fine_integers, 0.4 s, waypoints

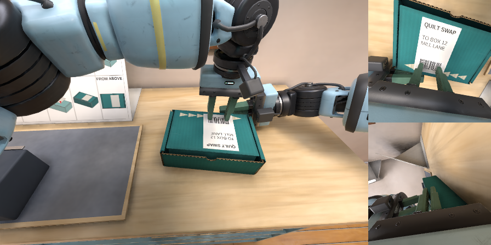R 532 -132 911, 8 98 -20, -1 -20 -98, 7. L 499 -106 930, 1 0 -100, 13 99 0, 32. Base. Head -3 46. Camera 233 -4 1181, 70 -4 -72, -5 -100 0
53215,-13232,91081,-17753,682,-579,677,49905,-10637,92953,2079,31261,31,3215,0,0,0,-508,8001

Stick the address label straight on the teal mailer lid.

53215,-13235,91072,-17737,674,-601,839,49894,-10652,92571,2072,31276,34,2611,-15,-3,0,-503,7999
